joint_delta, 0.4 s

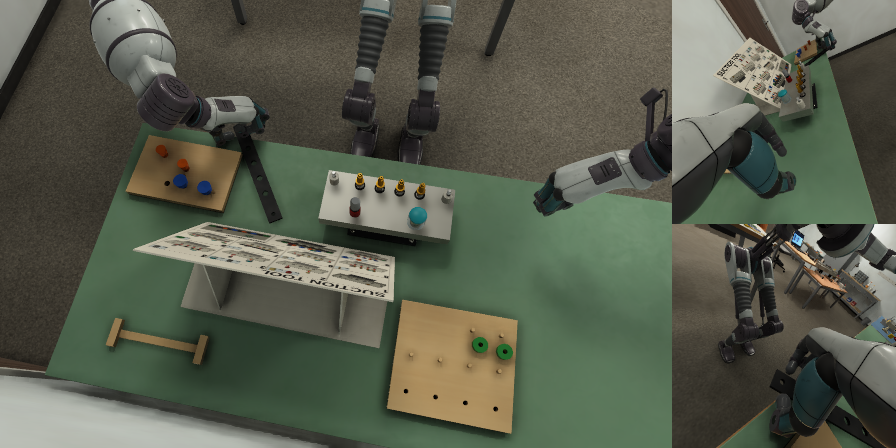R joints 102 77 -71 119 120 -84 -85, 507 -328 797, 0 0 -100, -55 84 -1, 22, tips 24 28 133, 25 87 135, 9 54 93. L joints -22 101 64 113 119 -62 -37, 629 352 942, 0 0 -100, -43 90 0, 17, tips 21 -32 153, 23 -84 155, 8 -55 93. Torso joints 279. Base. Camera 1052 36 1772, -35 -10 -93, -19 98 -3

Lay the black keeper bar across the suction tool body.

R499499499499501500499492t500504500i501492500m499500500 L500500500500500500500499t500500500i500500500m500500499 B500500500
